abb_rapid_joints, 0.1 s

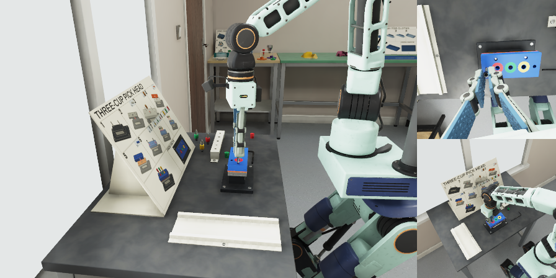R joints 106 -8 126 117 8 58 -173, 379 157 974, 1 1 -100, 15 -99 -1, 9. Torso joints 280. Camera 389 923 1314, 9 -92 -38, -100 -8 -2
MoveAbsJ [106.0,-7.9,126.1,117.1,8.3,57.9,-172.8], vmax, fine, tool0;
g_MoveTo 8.8;
Set_torso [279.9];

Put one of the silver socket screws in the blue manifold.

MoveAbsJ [107.3,-7.9,127.5,117.8,8.3,56.9,-172.9], vmax, fine, tool0;
g_MoveTo 0.0;
